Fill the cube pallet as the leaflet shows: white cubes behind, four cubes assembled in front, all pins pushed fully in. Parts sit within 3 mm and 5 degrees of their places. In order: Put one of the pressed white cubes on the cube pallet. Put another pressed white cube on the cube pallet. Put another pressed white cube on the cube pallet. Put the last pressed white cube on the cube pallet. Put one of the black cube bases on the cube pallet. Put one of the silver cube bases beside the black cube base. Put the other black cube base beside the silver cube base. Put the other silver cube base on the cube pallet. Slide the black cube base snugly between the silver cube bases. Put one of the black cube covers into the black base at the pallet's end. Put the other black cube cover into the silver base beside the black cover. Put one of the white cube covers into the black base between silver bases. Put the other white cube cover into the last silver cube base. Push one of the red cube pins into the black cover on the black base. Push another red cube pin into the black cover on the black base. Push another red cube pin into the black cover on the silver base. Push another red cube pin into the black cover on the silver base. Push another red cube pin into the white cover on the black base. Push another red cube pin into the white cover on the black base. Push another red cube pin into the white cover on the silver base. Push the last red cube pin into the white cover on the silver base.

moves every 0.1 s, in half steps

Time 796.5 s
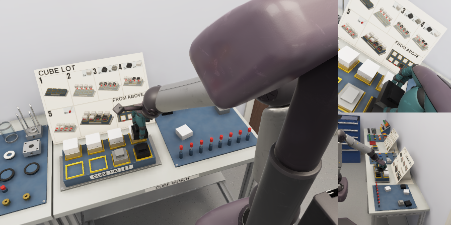C541 R471665420488599496469500595044t515517624i523575625m506575625r490542556l478542551e545565349

R388510447504500489500
R389514445503500490500
R390516446503500490500
R394516448503500490500
R404520451503500490500
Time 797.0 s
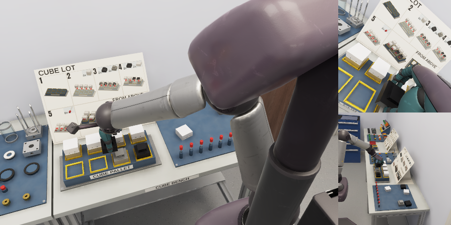C541 R443669407497600499469500595044t515517624i523575625m506575625r490542556l478542551e527571349

R425532461502500492500
R449542473
R474548485
R489544491
R498530496502500501500
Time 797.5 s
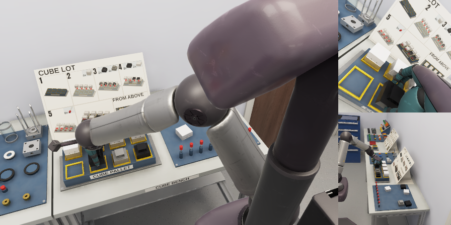C541 R434679403501600500469501595044t515517624i523575625m506575625r490542556l478542551e514577349

hold
hold
hold
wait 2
R503502499
R503508499
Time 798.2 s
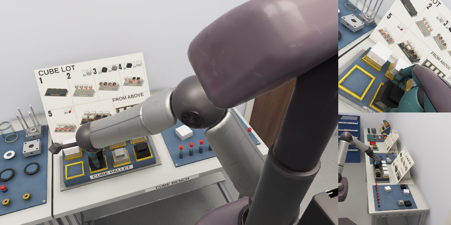C541 R434680403500600500469500595044t515517624i523575625m506575625r490542556l478542551e513578349

R503514499
R503516499
R503516499
R503514499t501524495i500487498m500488497
Rt500508499i500496499m500496499
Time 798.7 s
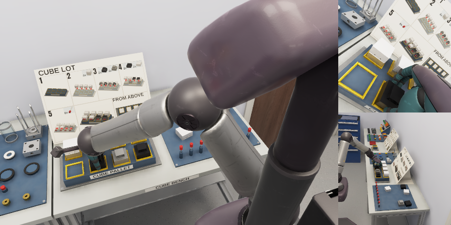C541 R434684403500600500469500595044t515516624i524576625m506576625r490542556l478542551e511580349

Rt500499500i500501500m500501500
R503502499498500499500t500497500i499503500m500503500
R503500499t500496500i499505500m500505500
Rt500493500i500508500m500509500r500500503l500499504
Rt500496500i501505500m500509500r500499504l500499503
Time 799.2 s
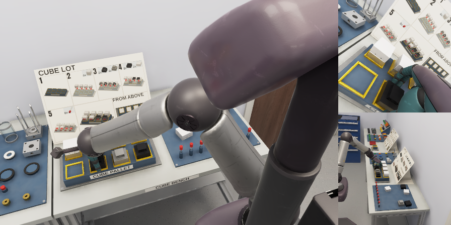C541 R434684402500600500469500595058t515509624i523583625m506582625r490542558l478541553e510580349

Rt500499500i501502500m500508500r500498507l501498505
Rr500499504l500500503
Rm500504499r500500503l500500503
Rm500502499r500500502l500500502
Rr500500502
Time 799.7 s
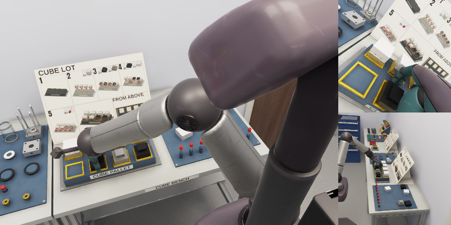C541 R434684402500600501469500595061t514510624i524584625m506587625r490541564l478540558e511580348

Rr500500502l500500501
Rm501500500l500500501
R502500501t501502500i500498500m500496501r500499501l501499502
R502486501t501507500i500497500m500497500l501499501
R503466499t501517498i499492499m500493499r500500498l501500498
R504440500t501525496i499487499m500490498r500500497
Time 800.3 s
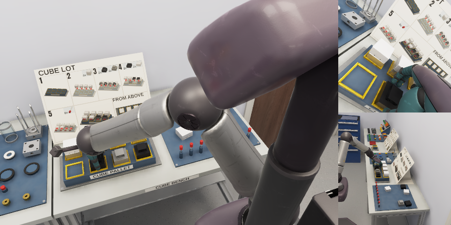C541 R434683403501600500469500595053t515514624i524581625m506583625r490540566l479539559e512579349

R510422503t500495500i500502500m500500501r500500501l500500501
R526426515500494500500t499486501l500500502
R546442529500486500500t500484501i501507500m500505501
R571470546500476500500t500494500i500503500m500502500
R591490558500468500500m500501500
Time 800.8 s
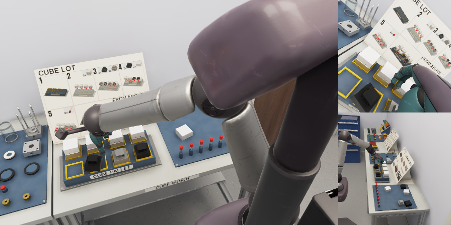C541 R441669407501600500462500593058t515509624i524583625m506582625r490540566l479539559e524572350

R607502567500462500500t500501500
R613506572500458500500m500501500
R610506570499460502500
R601504565499462502500e569490537
R596504562500464500500i500501500e562494536
